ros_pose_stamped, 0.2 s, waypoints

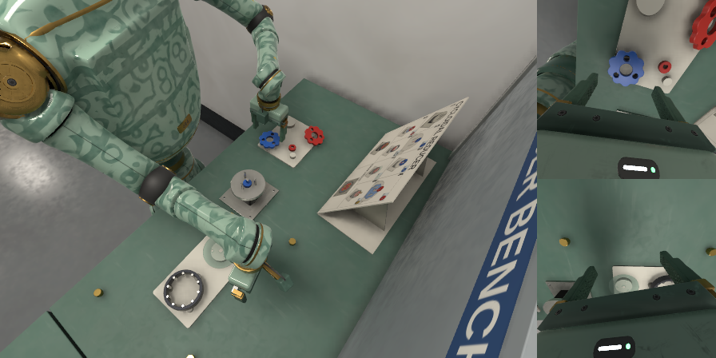R 473 -260 113, 0 0 -100, 0 -100 0, 110. L 313 185 79, 0 -1 -100, 99 -16 0, 95. Base. Camera 582 -405 806, -22 49 -84, 91 41 -1
right_pose: {position: {x: 0.4730, y: -0.2595, z: 0.1129}, orientation: {x: -1.000, y: 0.000, z: 0.000, w: 0.000}}
right_gripper: {position: 0.1100}
left_pose: {position: {x: 0.3128, y: 0.1852, z: 0.0795}, orientation: {x: 0.762, y: 0.648, z: -0.003, w: 0.001}}
left_gripper: {position: 0.0946}
base: {forward: 0.0000, left: 0.0000, turn_left: 0.000}

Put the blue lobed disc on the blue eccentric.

right_pose: {position: {x: 0.4731, y: -0.2597, z: 0.1127}, orientation: {x: -1.000, y: 0.000, z: 0.000, w: 0.000}}
left_pose: {position: {x: 0.3110, y: 0.1977, z: 0.0671}, orientation: {x: 0.760, y: 0.649, z: -0.002, w: 0.001}}
